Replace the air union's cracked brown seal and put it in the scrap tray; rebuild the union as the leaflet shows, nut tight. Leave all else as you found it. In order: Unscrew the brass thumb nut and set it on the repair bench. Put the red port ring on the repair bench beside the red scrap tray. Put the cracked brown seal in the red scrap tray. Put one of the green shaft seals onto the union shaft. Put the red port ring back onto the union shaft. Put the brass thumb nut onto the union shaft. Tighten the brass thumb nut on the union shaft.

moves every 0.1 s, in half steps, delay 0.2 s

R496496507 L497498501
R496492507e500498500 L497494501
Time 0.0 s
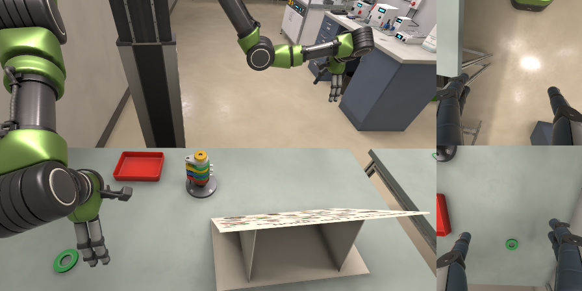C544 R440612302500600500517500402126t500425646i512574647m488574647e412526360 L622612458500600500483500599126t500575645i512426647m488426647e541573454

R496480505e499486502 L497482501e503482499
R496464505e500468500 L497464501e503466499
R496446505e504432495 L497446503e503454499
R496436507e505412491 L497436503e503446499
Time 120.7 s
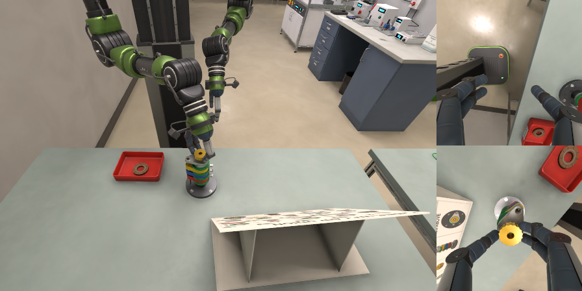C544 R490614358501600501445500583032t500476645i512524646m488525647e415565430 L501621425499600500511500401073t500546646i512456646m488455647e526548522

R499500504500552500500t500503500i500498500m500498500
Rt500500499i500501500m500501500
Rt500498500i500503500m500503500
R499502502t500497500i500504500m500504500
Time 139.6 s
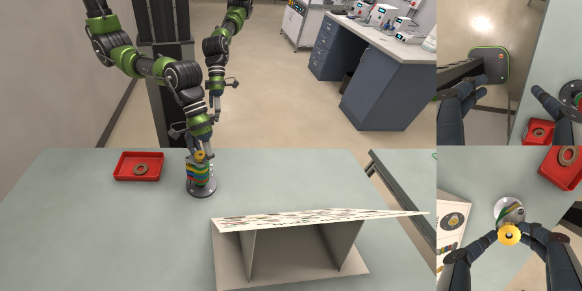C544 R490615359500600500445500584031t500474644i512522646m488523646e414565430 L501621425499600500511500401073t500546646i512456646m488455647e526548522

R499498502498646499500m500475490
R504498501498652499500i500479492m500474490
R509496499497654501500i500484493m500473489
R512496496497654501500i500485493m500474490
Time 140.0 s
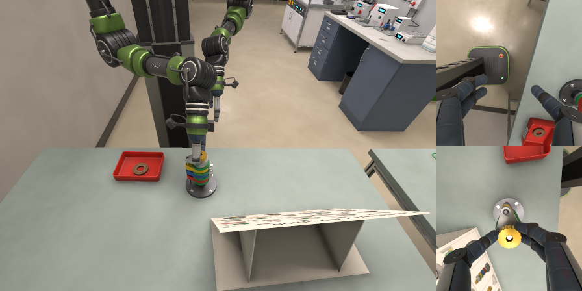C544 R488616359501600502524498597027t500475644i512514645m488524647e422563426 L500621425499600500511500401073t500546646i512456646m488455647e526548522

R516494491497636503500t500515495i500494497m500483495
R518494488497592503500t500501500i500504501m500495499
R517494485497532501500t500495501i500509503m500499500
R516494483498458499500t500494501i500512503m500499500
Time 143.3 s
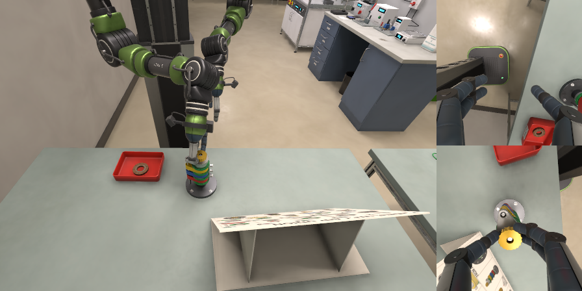C544 R487616359500600500524500597026t500477643i512514644m488525646e422563427 L500621425499600500511500401073t500546646i512456646m488455647e526548522

hold
hold
Rt500517494i500492497m500482495
Rt500504499i500498499m500495499
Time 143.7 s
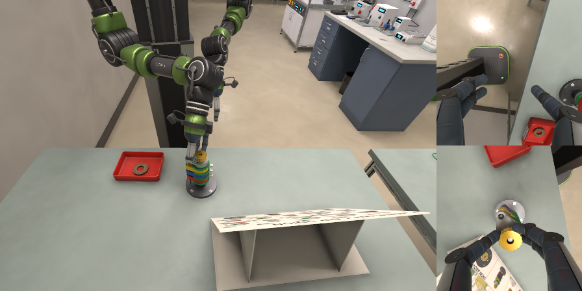C544 R487616359500600500528500596025t500477643i512513644m488526646e423562426 L500621425499600500511500401073t500546646i512456646m488455647e526548522

R519494497t500499500i500501500m500501500
R519490497t500498500i500502500m500502500
R516472498t500497500i500503500m500503500
R508454497t500501500i500498499m500501500
R483444500t500494500i500507499m500506500
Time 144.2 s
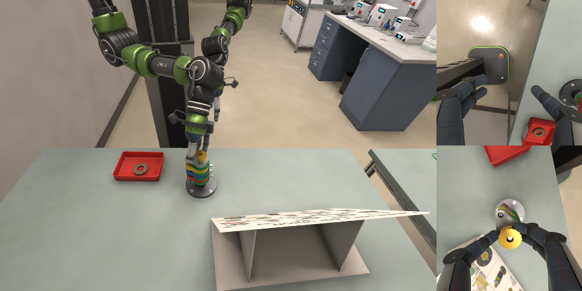C544 R488615359500600500529500596034t500473644i512520646m488528647e424562426 L501621425499600500511500401073t500546646i512456646m488455647e526548522

R449452503t500494501i500510500m500504500
R411468507500502500500t500485501i500520501m500512500
R382482508t500494501i500509501m500504500
R367494509500502500500t500489501i500513501m500510500
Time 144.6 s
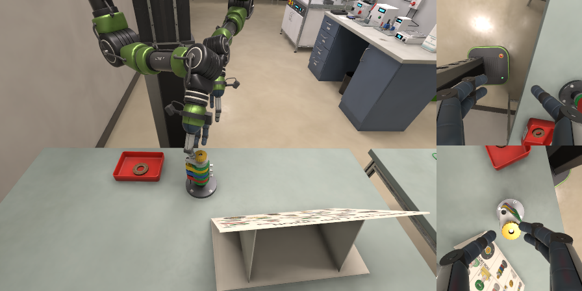C544 R483607359500600500529500596049t500466645i512529645m488534647e420564428 L501621425499600500511500401073t500546646i512456646m488455647e526548522

R369498510t500495501i500506501m500504500
R389500509t500487501i500513501m500512500
R415498509t500486500i500515500m500514500
R448500505t500489500i500513500m500511500
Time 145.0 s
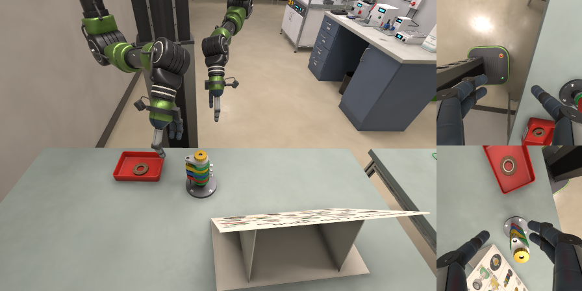C544 R462606360501600500530500595070t500455646i512541647m488543647e406566437 L501621425499600500511500401073t500546646i512456646m488455647e525548522

R475500503
R491500501500502500500
hold
hold
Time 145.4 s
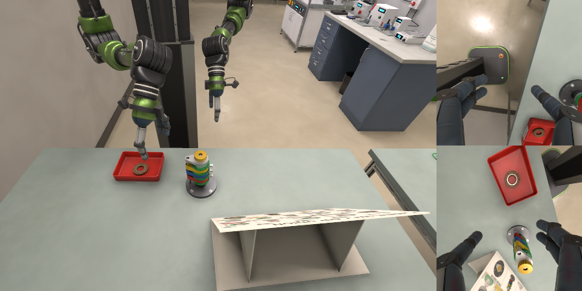C544 R456606361501600500530500595091t500445646i512553647m488553647e403567440 L501621425499600500511500401073t500546646i512456646m488455647e525548522

hold
hold
hold
hold
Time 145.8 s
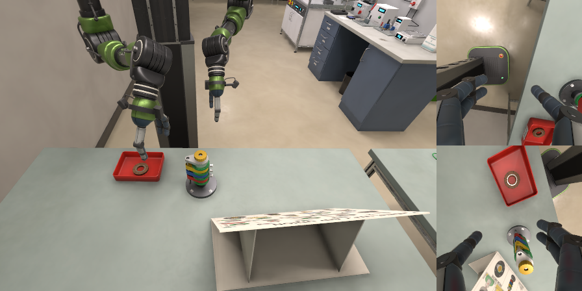C544 R456606361501600500531500595092t500445646i512554647m488554647e403567440 L501621425499600500511500401073t500546646i512456646m488455647e526548522

hold
hold
hold
hold
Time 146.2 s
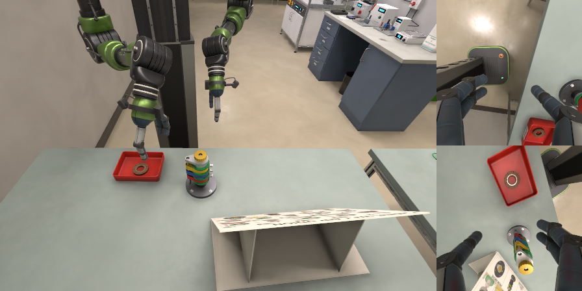C544 R456606361501600500531500595092t500445646i512554647m488554647e403567440 L501621425499600500511500401073t500546646i512456646m488455647e526548522

done
